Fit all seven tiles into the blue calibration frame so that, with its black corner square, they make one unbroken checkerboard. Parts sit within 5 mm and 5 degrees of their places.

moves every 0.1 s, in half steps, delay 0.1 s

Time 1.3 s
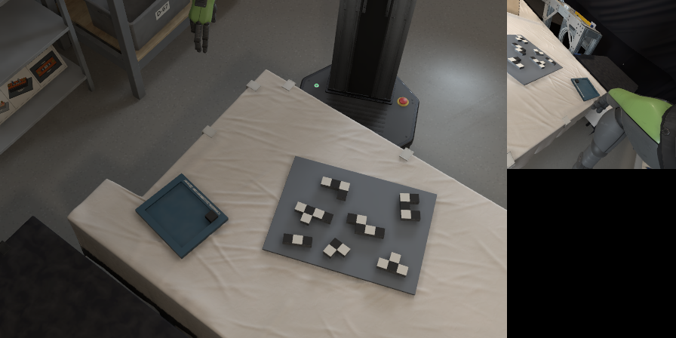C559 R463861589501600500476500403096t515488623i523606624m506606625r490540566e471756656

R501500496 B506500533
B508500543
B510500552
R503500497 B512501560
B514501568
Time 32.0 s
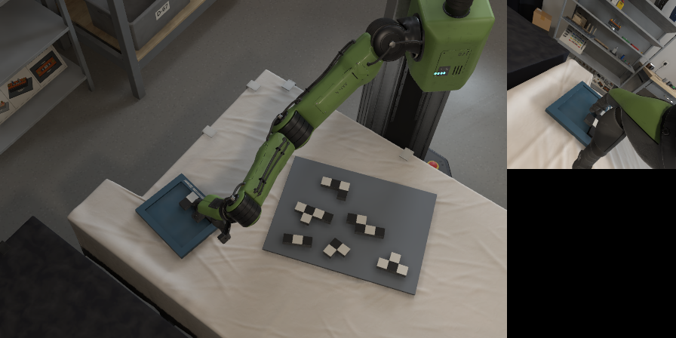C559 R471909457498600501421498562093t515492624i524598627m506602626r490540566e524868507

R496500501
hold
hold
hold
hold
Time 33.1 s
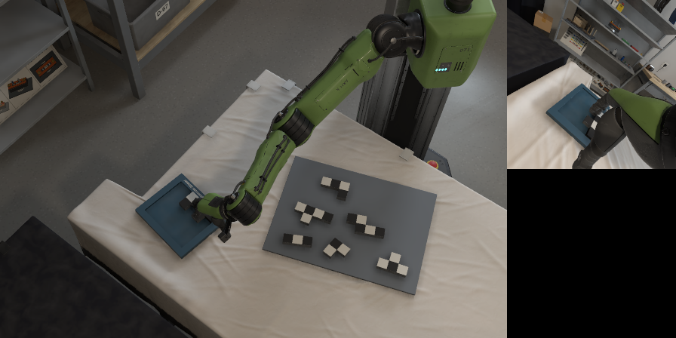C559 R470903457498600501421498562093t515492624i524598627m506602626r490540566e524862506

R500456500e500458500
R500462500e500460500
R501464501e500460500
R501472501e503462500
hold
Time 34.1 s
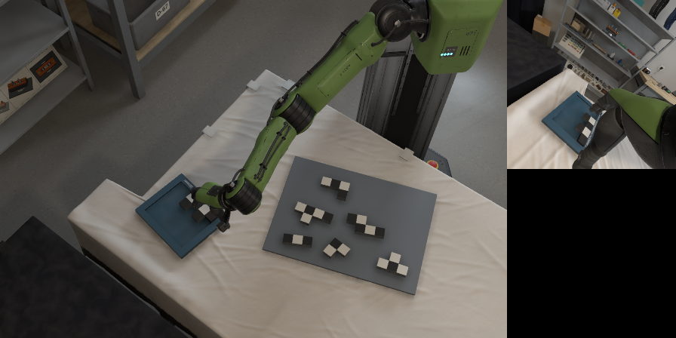C559 R470890457498600501421498562093t515492624i524598627m506602626r490540566e524849506

R503500497500494503500t500512500i500495499m500489500
R503504494499490504500t499511500m500489500
R504508490500482506500t499504500i500496498m500496500
R506510489500478508500t500501500i500505499m500499500
R510512487500472508500t500508500i500501500m500496499r500500499
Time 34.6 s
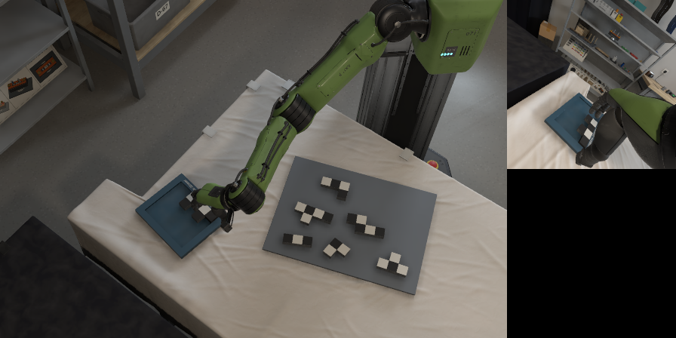C559 R471890456495600500417496556074t515503625i523592626m506591626r490540566e524850508

R514512486500470508500t500502500i500496500m500497500r500501500
R517512486500468508500i500496500r500501500
R520512486500468508500i500497500r500500501
R524514487500468508500i500498500
R527514487500468508500
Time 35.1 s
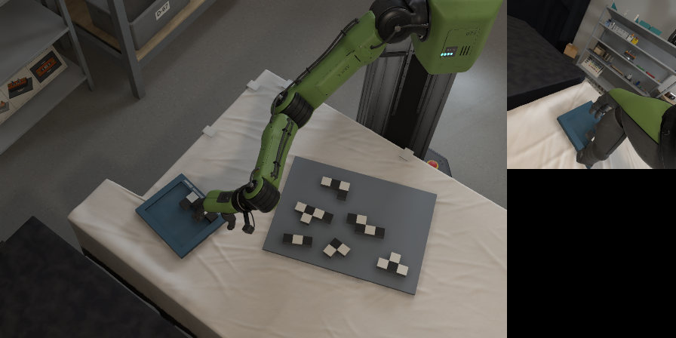C559 R474894453487599499406488532070t515505625i523591626m506589626r490541566e524856516

R530514487501468507500
R534514488500468506500
R540514488500468506500
R542514491501468504500
R547512493501468504500
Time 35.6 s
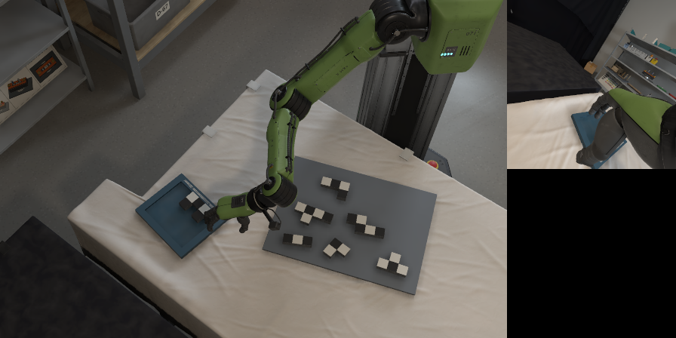C559 R481897450481598495402481503069t515505625i523589626m506589626r490540567e523861525

R551512494500468503500
R554514494500468503500
R557516497501468501500
R559516500501468501500
R564514504500468500500
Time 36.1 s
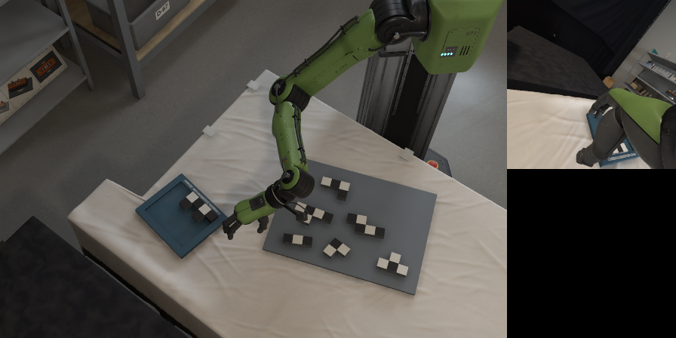C559 R494901449480598490406478475069t515505625i523589626m506589626r490540567e523864533

R567514507500466500500
R569514512500466500500
R571514517501468499500
R572514521501468499500
R575514524500468497500
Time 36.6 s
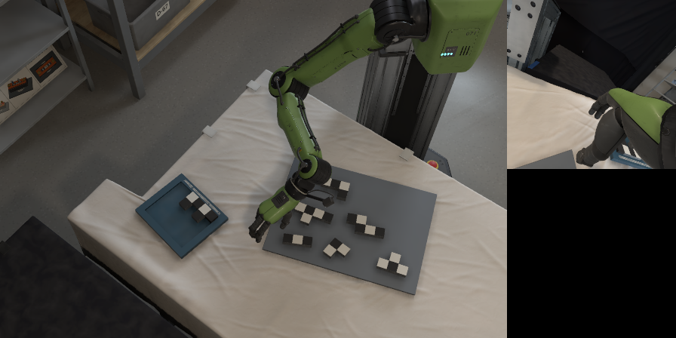C559 R510904451483597485418478448069t515505625i523589626m506589626r490540567e523866543

R577512528500468497500
R579514533500468494500
R582516539501468493500
R581516546501470493500
R579514550503472491500
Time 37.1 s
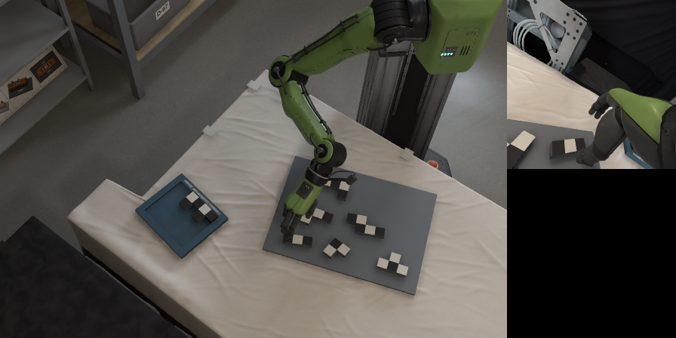C559 R530907459491598482435480426069t515505625i523589626m506589626r490540567e523866554

R577514553503474491500
R574514556506476491500
R568516565506478491500
R563518570507478490500
R558516575508480491500
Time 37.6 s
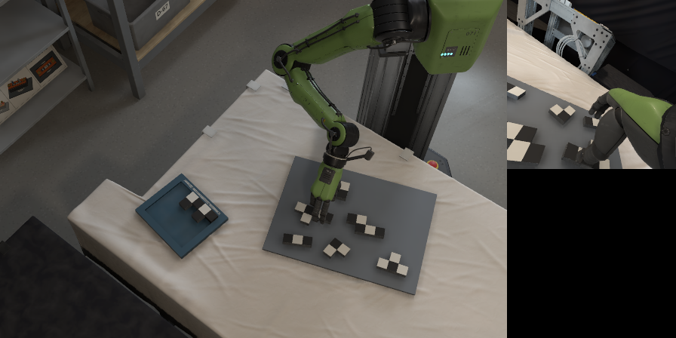C559 R549910473502599484453487413069t515505625i523589626m506589626r490540567e525866567

R554514576508482491500
R546514573508484491500
R536514566508486494500
R526510554507490496500
R517506537506494497500
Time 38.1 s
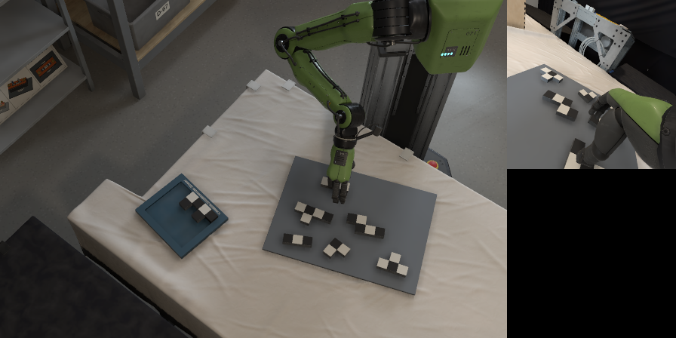C559 R562914490511599492467496406069t515505625i523589626m506589626r490540567e527862580

R509504520
R503502508
hold
hold
R493512501500500500500
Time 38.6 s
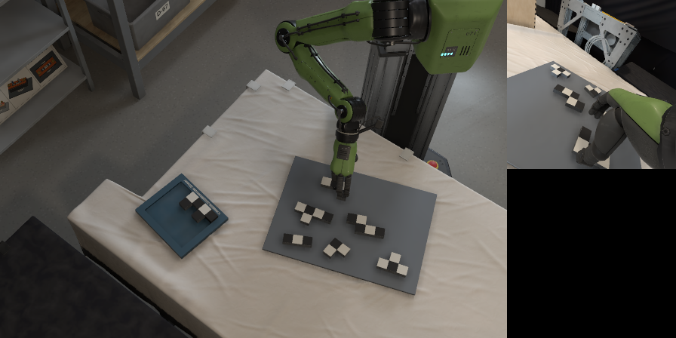C559 R564914495512599495469499405069t515505625i523589626m506589626r490540567e528861584

R487524501
R490534501
R497536500500500500500
R501534499500498500500
R501530499
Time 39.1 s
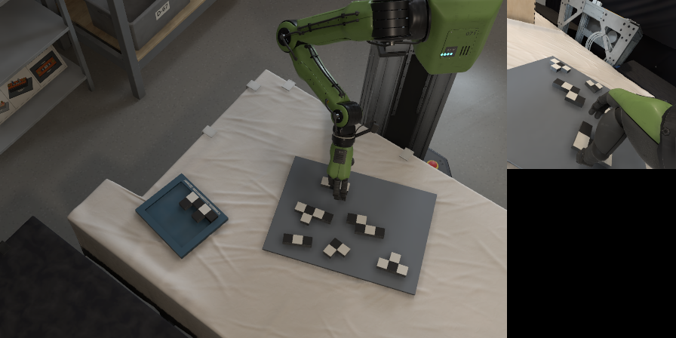C559 R562921496513599496470500405069t515505625i523589626m506589626r490540567e530862585

R501524499
R501520499
R500512500
R500506500
hold
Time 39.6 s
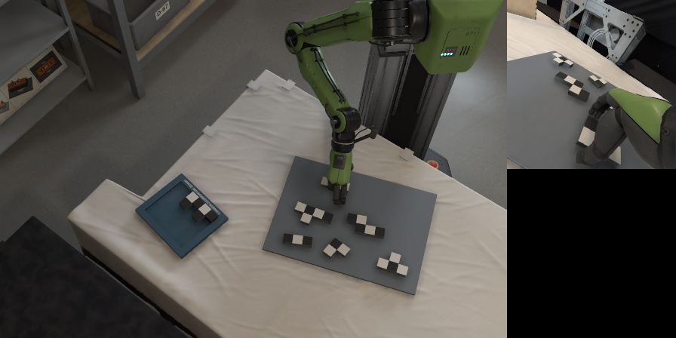C559 R563927495513599496471500404069t515505625i523589626m506589626r490540567e535866587

hold
hold
Rt500504500i500496500m500495500
hold
Ri500496500m500495500
Rt500504500i500496500m500495500
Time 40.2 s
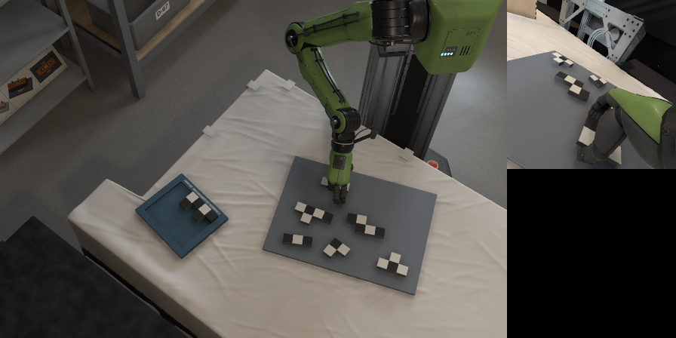C559 R563927495513599496471500404062t515508625i523585626m506584626r490540567e535866587

Ri500496500m500495500
Rt500504500i500496500m500494500
Rt500504500i500496500m500494500
Rt500499500i500495500m500499500
Ri500495500
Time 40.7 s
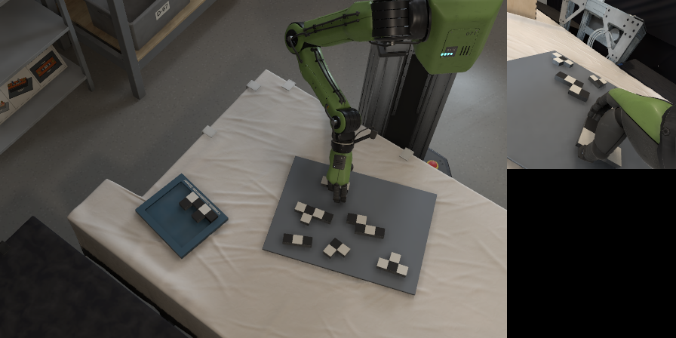C559 R563927495513599496471500404053t515511625i523579626m506579626r490540567e535866587

Rt500501500i500499500m500498499
Rt501511499i500497499m500494498r500500498
Rt501520498i500494499m500491498r500500497
Rt502524496i499491498m500489497r500500497
Ri499490499r500500497
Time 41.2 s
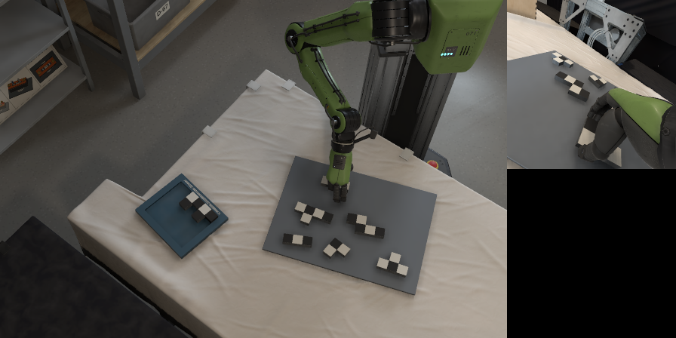C559 R563927495513599496471500404050t515512624i524578625m507578625r490540564e535866587

Rt501523496i499489498m499487497r500500497
Ri499488498r500500497
Rr500500497
hold
Rr500501497
hold
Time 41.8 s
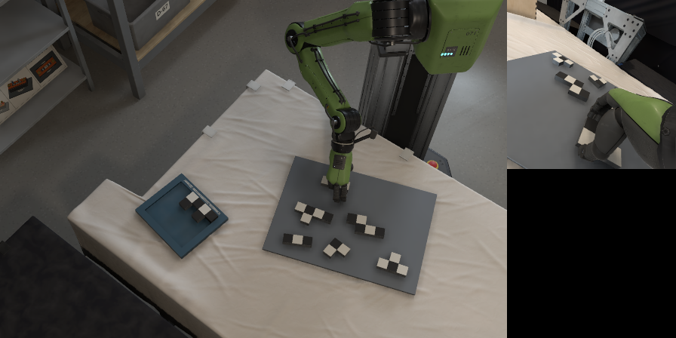C559 R563927495513599496471500404050t515512624i523577625m506577625r490540559e535866587

hold
R501492501r500501499
R501484501
R501472501500502500500
R500466500r500501499
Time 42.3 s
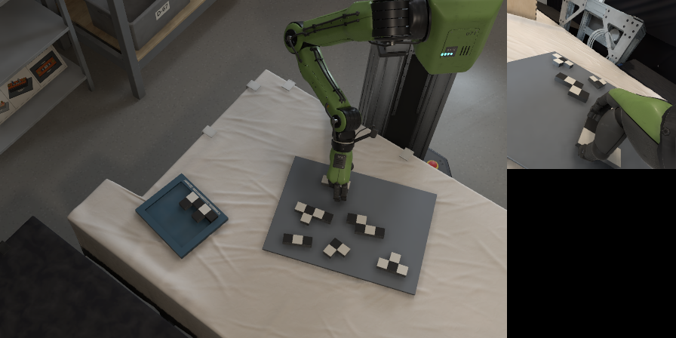C559 R563925496513599496471500404050t515512624i523577625m506577625r490542557e534865587

R500460500
R500460500500502500500
R501468501
R500478500
R499488501
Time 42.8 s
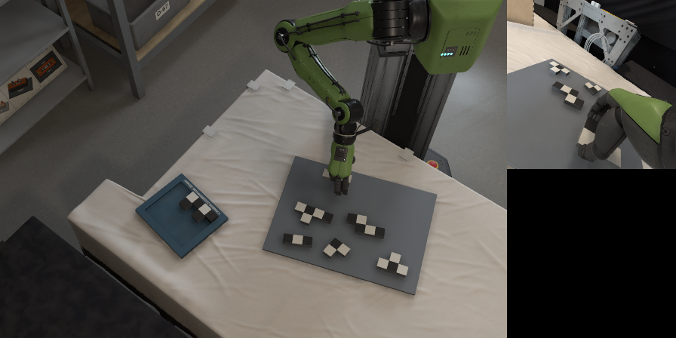C559 R563916496513599495469499405050t515512624i523577625m506577625r490543556e526859583

hold
hold
hold
B504500496
B517500483
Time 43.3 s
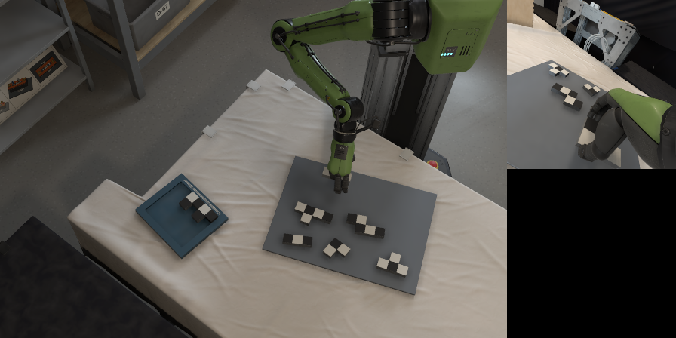C559 R563915496513599495469499405050t515512624i523577625m506577625r490543556e525858583

B533499466
R500502494501500501500 B543498454
B543498454
Rt500523496 B534499466
B517500483
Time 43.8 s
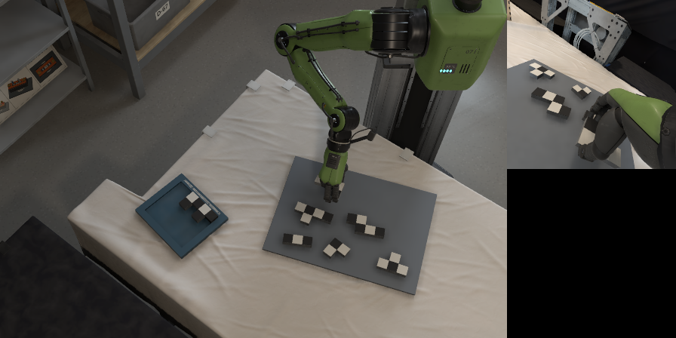C559 R555915487512599494458500409050t515512624i523577625m506577625r490543556e527858578

R501498504
hold
R501498501
hold
hold
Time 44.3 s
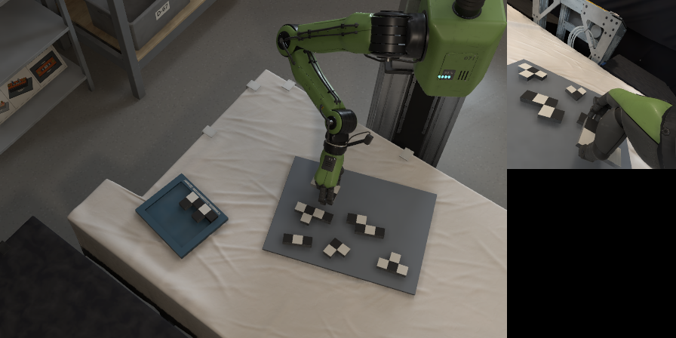C559 R553915486511599493455499411050t515512624i523577625m506577625r490543556e528859577

hold
hold
R491500489499502501500
R481500476497506503500
R469500461494510503500
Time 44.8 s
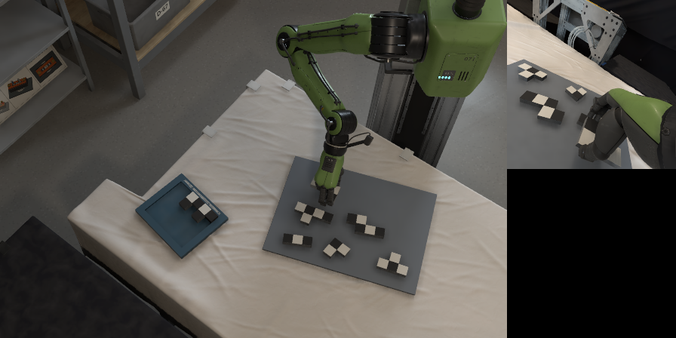C559 R552915485511599493455499411050t515512624i523577625m506577625r490543556e528859576

R459500451493512504500
R449500441493516507500
R442498437493518507500
R436498437493520507500
R429498441493522507500
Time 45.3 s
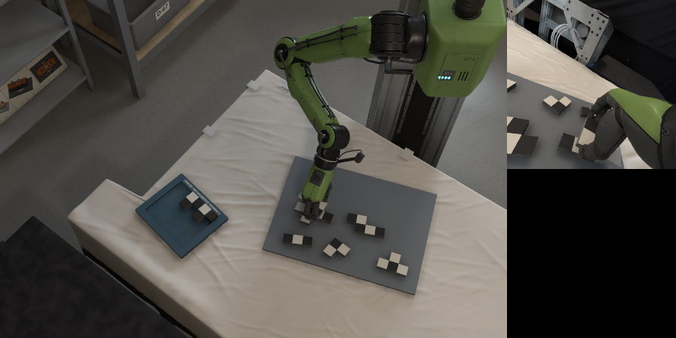C559 R541915472505599487445492417050t514512624i523577625m506577625r490543556e526863567

R423496447496524507500
R422496451496524507500
R421496455496524507500
R418498461497526506500
R416496465499528507500
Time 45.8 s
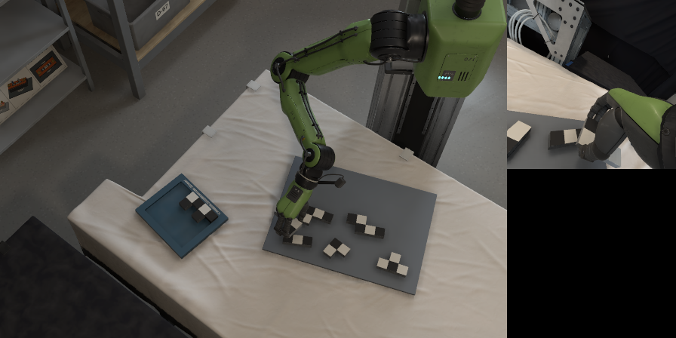C559 R522915459497598482430485431050t514512624i523577625m506577625r490543556e524866556

R414494468499530507500
R412494475499532504500
R412496481499532504500
R415496486499532504500
R421496489499532501500
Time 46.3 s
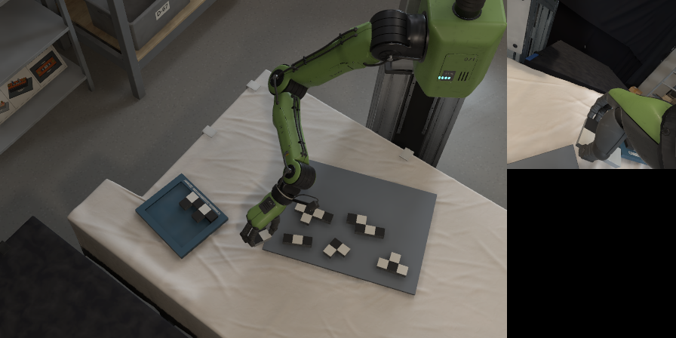C559 R500915452488598484414482452050t514512624i523577625m506577625r490543556e522867545

R426496495499532501500
R428496499499532501500
R429494503497532500500
R432496506497532500500
R436496507497532500500
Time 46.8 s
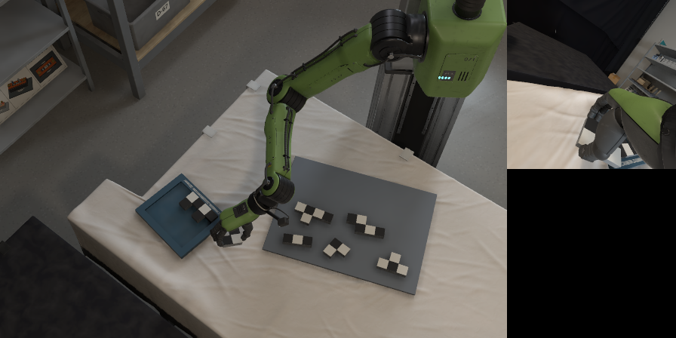C559 R481915450484598486404481479050t514512624i523577625m506577625r490543556e521867535

R441496509499532499500
R445496510497532497500
R448496510497532497500
R453496513497532497500
R458496514497530497500
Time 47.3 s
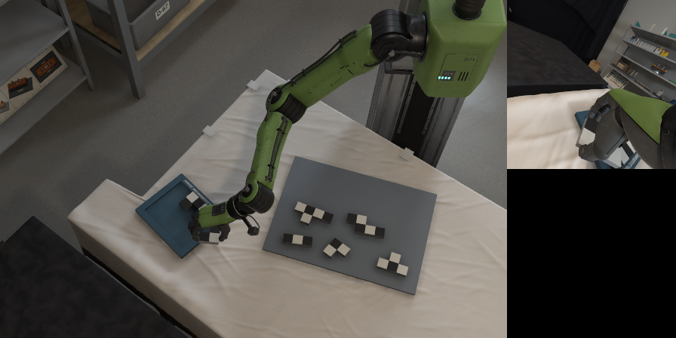C559 R466915452483598489402483508050t514512624i523577625m506577625r490543556e521865525

R462498516497530497500
R463496517497532494500
R466496517497532494500
R470496519497532494500
R476498519497532494500
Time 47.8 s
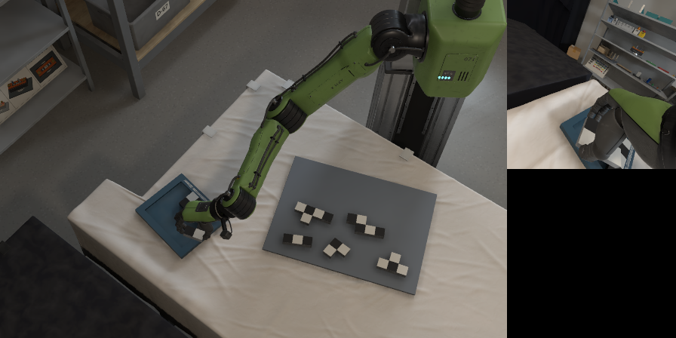C559 R456914456484598491407488536050t514512624i523577625m506577625r490543556e520862516

R480498517497530494500
R485498518499530493500
R487496518499530493500
R492496517499528493500
R496498516499526493500
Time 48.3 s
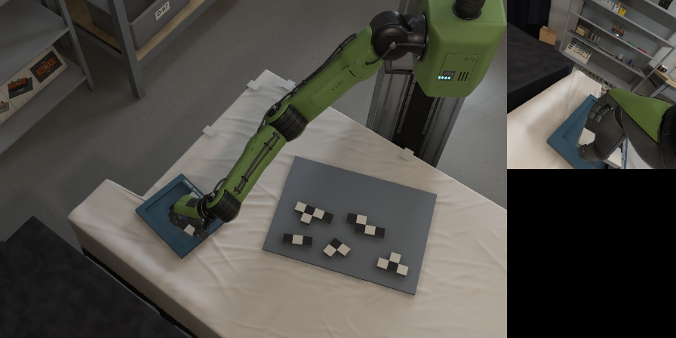C559 R451914460488599492420495560050t514512624i523577625m506577625r490543556e520857507

R497498511499520496500
R500498508499514496500
Rt502523496m500487497
hold
hold
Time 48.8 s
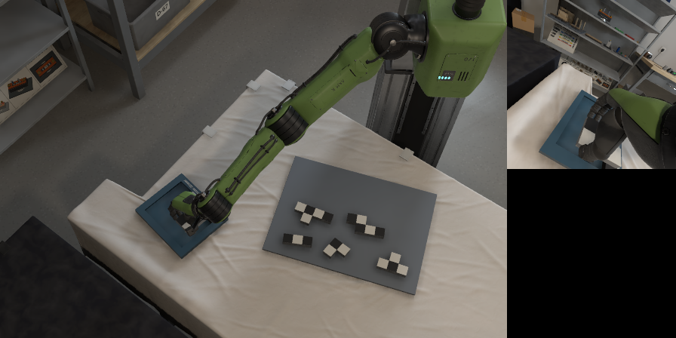C559 R451914463492599492431500572050t515512624i523577625m506577625r490543556e520854502

R500494500500500500500
R497488500
R494482500500502500500
R496478501
R497480500501502499500
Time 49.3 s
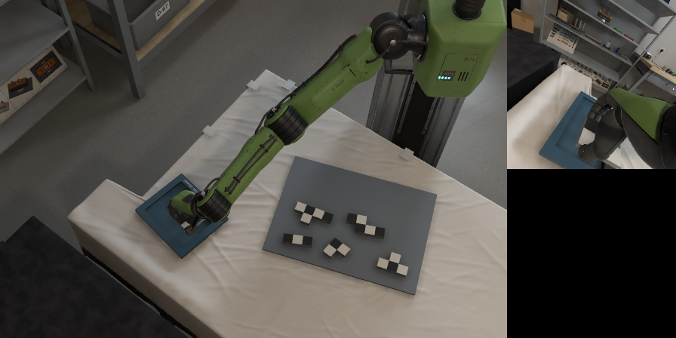C559 R450912463491599493431499572050t515512624i523577625m506577625r490543556e519853502

R499486501
hold
R500498500
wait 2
R500504500
R500516500e500518500
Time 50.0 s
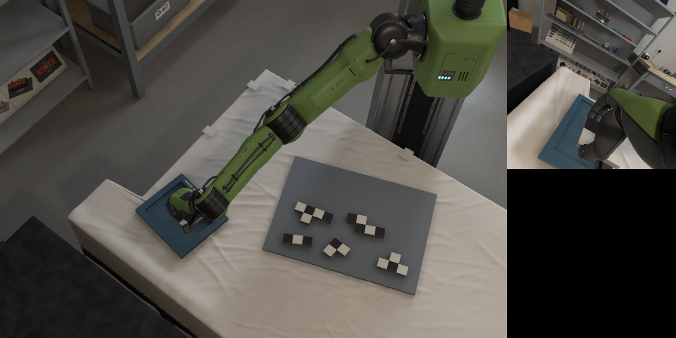C559 R449909463492599493432499573050t515512624i523577625m506577625r490543556e519852501

R501534499e500536500
R501546499e500548500
R500548500e500546500
R500540500e500544500
R500526500e499532501
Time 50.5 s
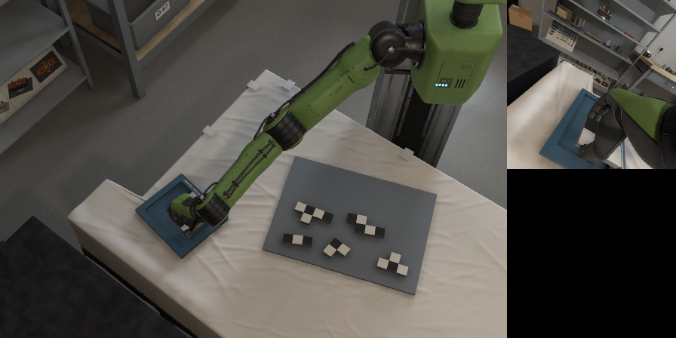C559 R449918463492599493432499573050t515512624i523577625m506577625r490543556e519860501

R500508500
hold
hold
hold
hold
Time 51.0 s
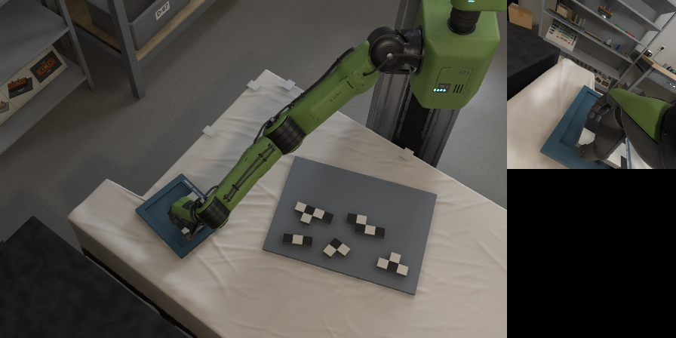C559 R449921463492599494432499573050t515512624i523577625m506577625r490543556e519864501

R503502500
R503502500
hold
hold
R500500500
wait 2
R501500501
R501508501e500508500
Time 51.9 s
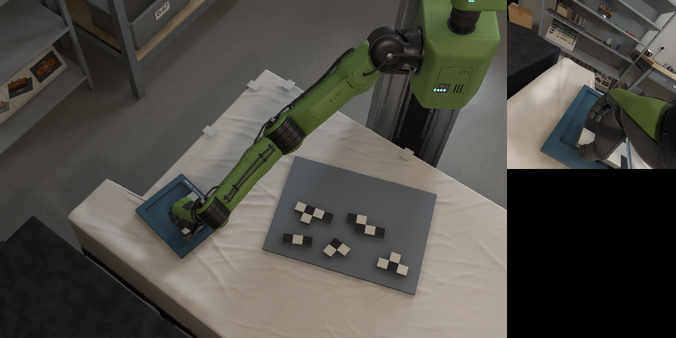C559 R450922463492599494432499573050t515512624i523577625m506577625r490543556e519865501

R500518500e500518500
R501524499e500524500
R501514499e499518499
R500504500
hold
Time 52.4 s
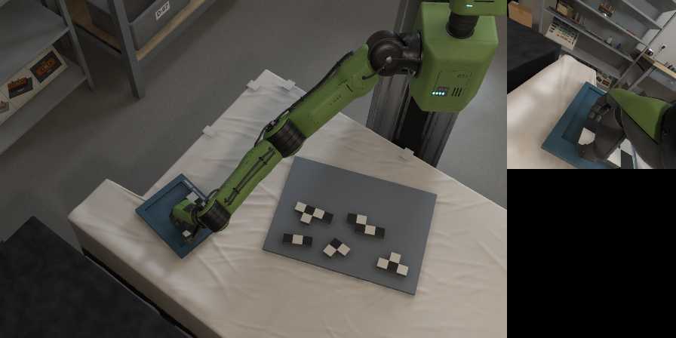C559 R450926463492599494432499573050t515512624i523577625m506577625r490543556e519868502

hold
hold
R503500500
R504502501
hold
hold
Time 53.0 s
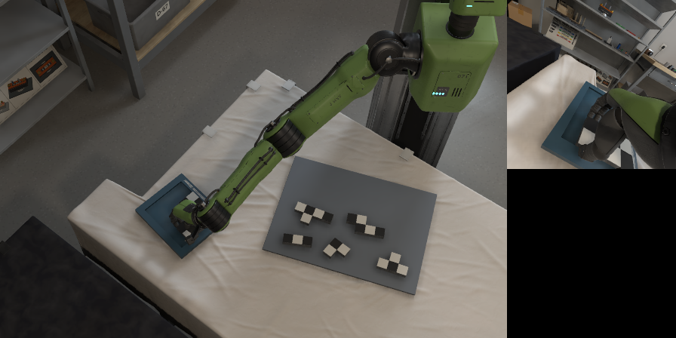C559 R450926463492599494432499573050t515512624i523577625m506577625r490543556e519869502

R501502501500500500500
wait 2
Rt500512499i499494500m500494499
Rt499500500i500499500m500499500
Rt500498500i500501500m500501500
Rt500497500i500502500m500502500
Rt500496500i500503500m500503500
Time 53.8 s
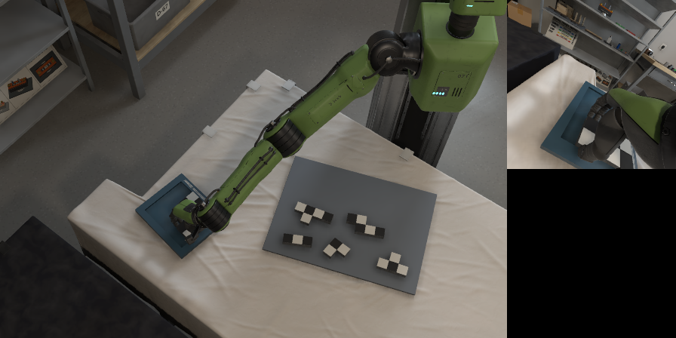C559 R450926463492599494432499573052t515511624i523579625m506579626r490543556e519868502

Rt500494500i500506500m500507500r500499502
Rt500493500i500506500m500506499r500498506
Ri500504500r500497507
Rt499495500i500501500m500501500r500498506
Rr500500504
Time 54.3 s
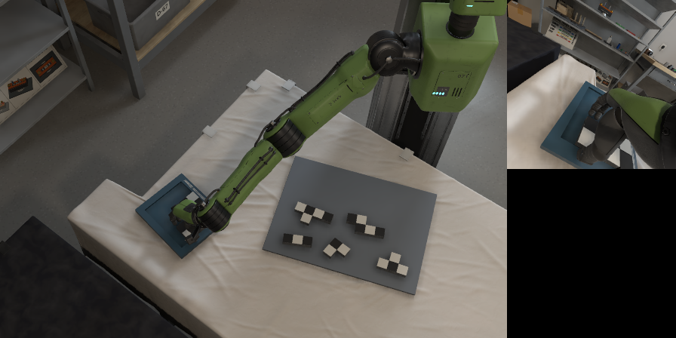C559 R450926463492599494432499573064t516507624i524586626m507586625r490541561e519868502

Rt499496500r500500503
hold
R501498501r500500501
R501494501501500501500
R501486501t500501500
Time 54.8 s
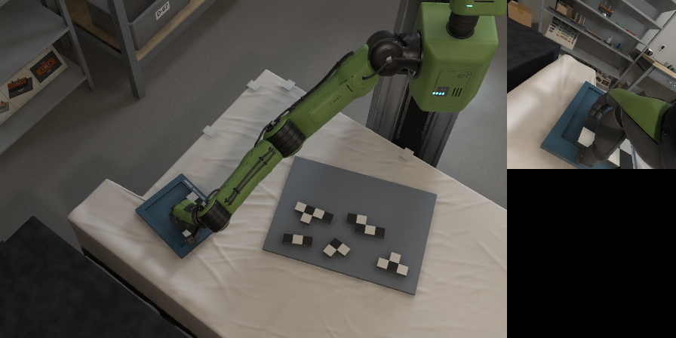C559 R450926463492599494432499573067t515504624i524586626m507586626r490540566e519868502

R500478500501502501500t500503500
R500472500t500504500
R500464500503500500500
R500458500503500500500
R500452500503502500500
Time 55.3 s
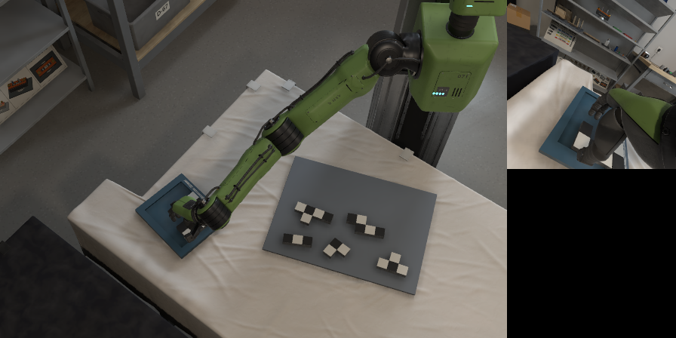C559 R450919463491600496432497574064t515507624i524586626m507586626r490540566e518868503

R501452499
R501456499501500501500
R501470501
R501486501
hold
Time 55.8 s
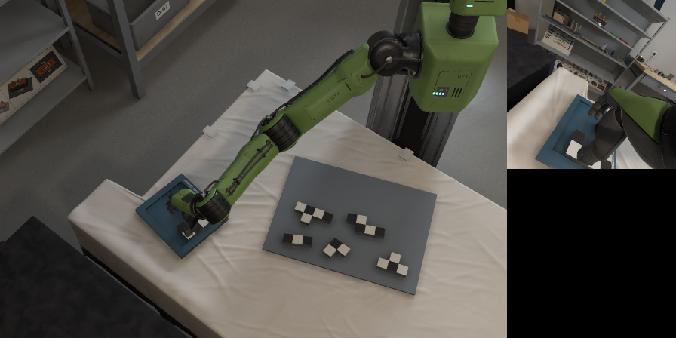C559 R450909463490599498433495574064t515507624i524586626m507586626r490540566e516865504

R500500500
hold
R501500501500500500500 B499500504
B496500516
B492500533
R503500497 B489499551
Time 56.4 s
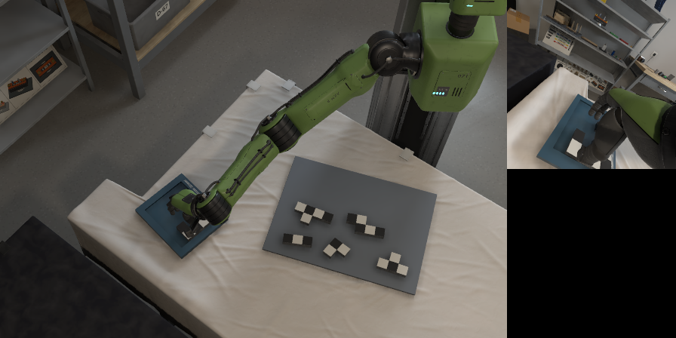C559 R451909461490600498432495573064t515507624i524586626m507586626r490540566e516865503

B486499563
B484499570
R503498500 B483499571
B484499569
B486499560
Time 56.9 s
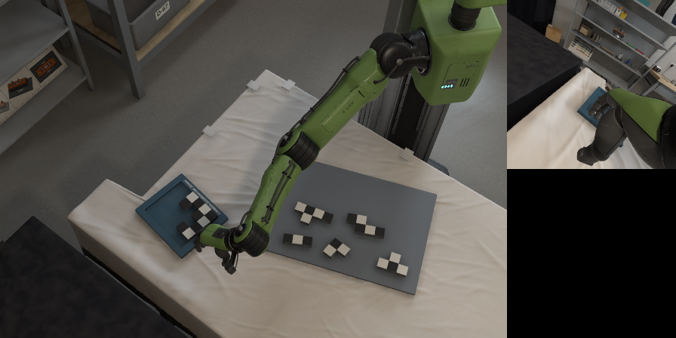C559 R474909433491600495418496557064t515507624i524586626m507586626r490540566e529865487

R500500500 B489499546
R497502500 B493500529
R496500501
R496500501
hold
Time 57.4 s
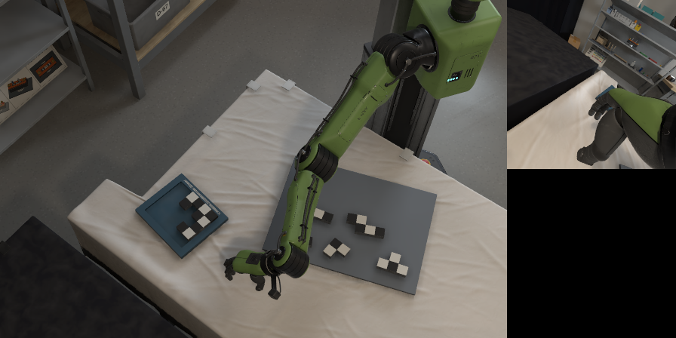C559 R493909417492599494411495545064t515507624i524586626m507586626r490540566e539865479

hold
hold
hold
hold
hold
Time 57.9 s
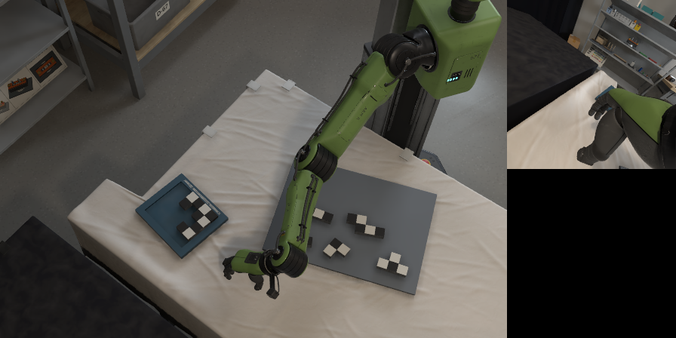C559 R492909418492600494411495545064t515507624i524586626m507586626r490540566e539865479

R500498500
R500488500e500488500
R500472500e500472500
R501456501e500458500
R501446501e499452501
R501442501e497450500
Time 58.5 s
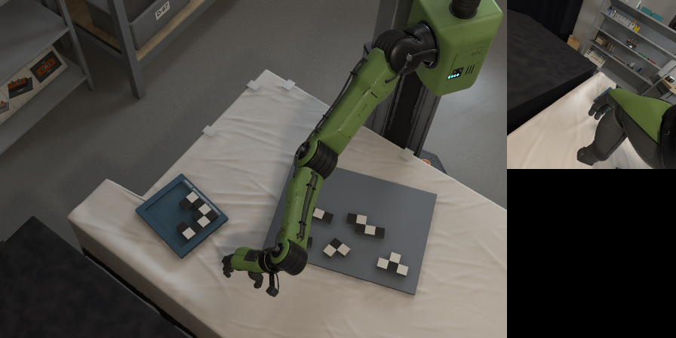C559 R492904418492600494411495545064t515507624i524586626m507586626r490540566e538860479

R500446500e499452499
R500454500e500456500
R500458500e500458500
R501466501e501460501
R501482501e503472500
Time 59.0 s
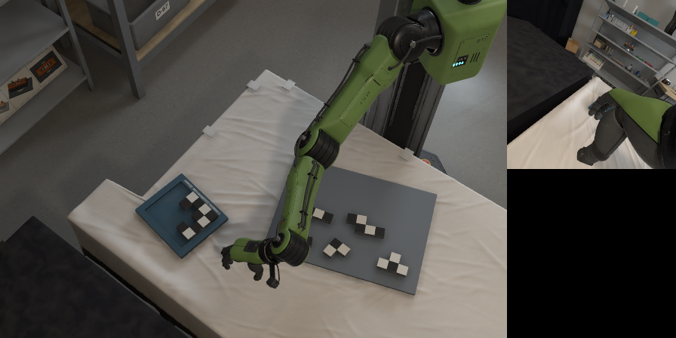C559 R492890418492599494411495545064t515507624i524586626m507586626r490540566e538848479

hold
hold
hold
hold
R501498499500496503500t500498500i500502500m500502500
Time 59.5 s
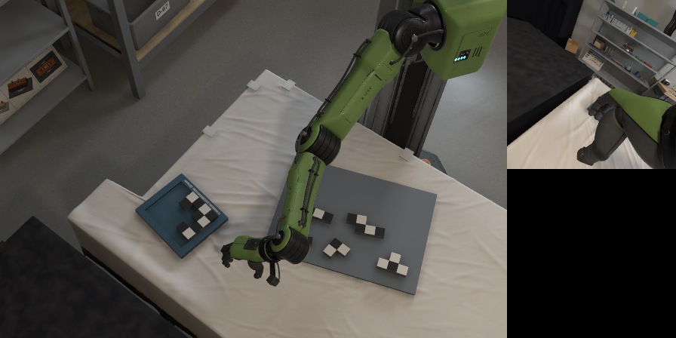C559 R492888418492600494411495545064t515507624i524586626m507586626r490540566e539844479

R504502496500490503500t500497500i500503500m500503500
R508508491500484506500
R513512490499478507500
R517514489500474508500
R520514489500470508500
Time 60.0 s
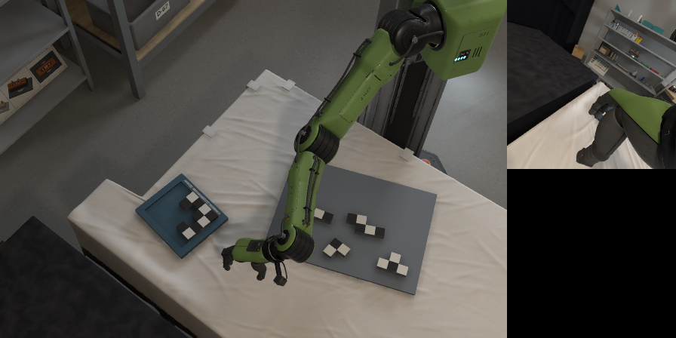C559 R493890416489599493407492535069t515505624i524589626m507589626r490540566e538847482

R523516489500470508500
R525516491500470508500
R530516493501468507500
R534514494501468507500
R537514494500470506500
